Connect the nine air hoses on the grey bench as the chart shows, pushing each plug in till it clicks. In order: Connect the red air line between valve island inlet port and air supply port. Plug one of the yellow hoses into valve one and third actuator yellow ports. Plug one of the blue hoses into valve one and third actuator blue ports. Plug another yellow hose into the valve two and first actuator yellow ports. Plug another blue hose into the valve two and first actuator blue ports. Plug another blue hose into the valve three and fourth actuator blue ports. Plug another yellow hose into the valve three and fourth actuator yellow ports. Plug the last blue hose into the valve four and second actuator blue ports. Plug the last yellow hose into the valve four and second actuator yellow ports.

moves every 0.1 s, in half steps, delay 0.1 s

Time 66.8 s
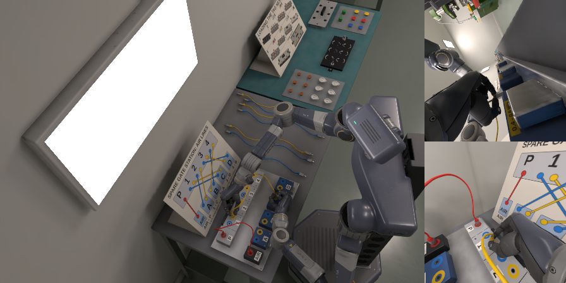C557 R480893410508576436401498485000t518536624i517557625m507545563r490543556l478542551e545859513 L527892431452524584414505450000t516464606i519444608m507455563r490457556l478458551e573882315

R502514498m499499503r500499503l501499503 L495520495
R500508498 L495518495
R498502498 L497514495
R498498498 L498512498
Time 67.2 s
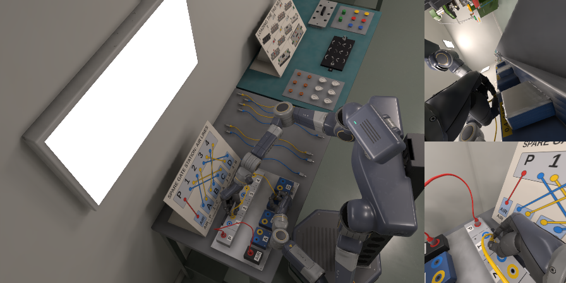C557 R480893410509577436401499485000t517535624i516557625m506544566r490542559l479541554e545859512 L527893431452524585414505450000t517463606i519444608m507455563r490457556l478458551e573883315

R500498498t499507498m500500501r500499500 L502508500e504504503
R504496499t500509497i501493497 L505504503e503504505
Rt500510497i501492497m500500499r500500499l500500499 L505500503
R504494499t501512496i502490496r500501498 L504496503
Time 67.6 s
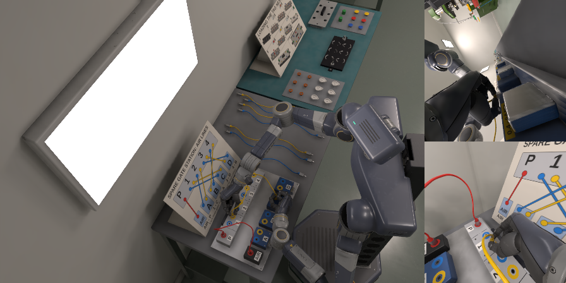C557 R480892409509577437401500485000t516535624i516557625m506544567r490541560l479541554e544858512 L528893431452525584414505449000t517463606i519444608m507455563r490457556l478458551e574883315

Rt501507498i501493498m500501497l500500498 L504496503
R502494500t501506499i501495499m500500499l500500499 Lt502488493i503513493
Rt502507498i501493498 Lt501490494i502511494
Rt502509497i501492497 Lt501488493i502512493
